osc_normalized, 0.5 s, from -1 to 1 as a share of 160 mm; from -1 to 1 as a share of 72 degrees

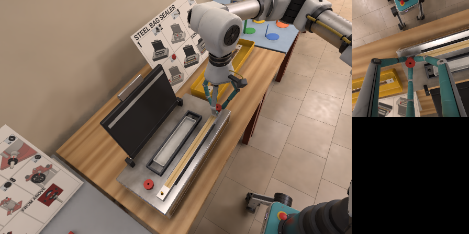R 471 -127 970, -1 1 -100, 80 60 0, 24, tips 0 -18 198, 15 9 199, -16 10 199. Base. Camera 322 304 1532, 38 -48 -79, -87 -47 -13

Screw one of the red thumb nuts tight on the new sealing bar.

[0.002, -0.003, -0.025, -0.002, -0.003, -0.539, 0.90, 0.000, 0.000, 0.000, 0.000, 0.000, 0.000, 0.000, 0.000, 0.000, 0.000, 0.000, 0.000]
